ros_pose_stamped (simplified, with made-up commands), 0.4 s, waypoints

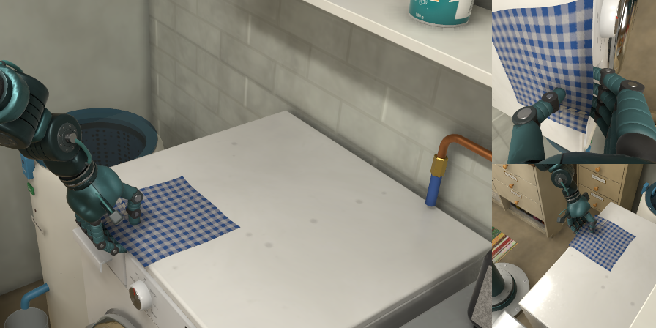R 614 -161 859, 32 -32 -89, -62 63 -46, 28, tips 0 -22 144, 35 24 146, 12 24 147, -12 24 146, -35 24 147. Camera -293 -481 1612, 83 10 -54, 15 -99 5
pose: {position: {x: 0.6139, y: -0.1607, z: 0.8592}, orientation: {x: -0.369, y: 0.899, z: -0.216, w: 0.091}}
gripper: {position: 0.0281}
thumb: {thumb_x: 0.0000, thumb_y: -0.0222, thumb_z: 0.1445}
index: {index_x: 0.0345, index_y: 0.0240, index_z: 0.1465}
middle: {middle_x: 0.0115, middle_y: 0.0241, middle_z: 0.1469}
ring: {ring_x: -0.0115, ring_y: 0.0241, ring_z: 0.1465}
little: {little_x: -0.0345, little_y: 0.0237, little_z: 0.1469}

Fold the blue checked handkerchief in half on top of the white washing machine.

pose: {position: {x: 0.6112, y: -0.1579, z: 0.8635}, orientation: {x: -0.370, y: 0.900, z: -0.213, w: 0.086}}
gripper: {position: 0.0208}
thumb: {thumb_x: 0.0000, thumb_y: -0.0149, thumb_z: 0.1445}
index: {index_x: 0.0345, index_y: 0.0238, index_z: 0.1463}
middle: {middle_x: 0.0115, middle_y: 0.0233, middle_z: 0.1469}
ring: {ring_x: -0.0115, ring_y: 0.0239, ring_z: 0.1464}
little: {little_x: -0.0345, little_y: 0.0226, little_z: 0.1469}
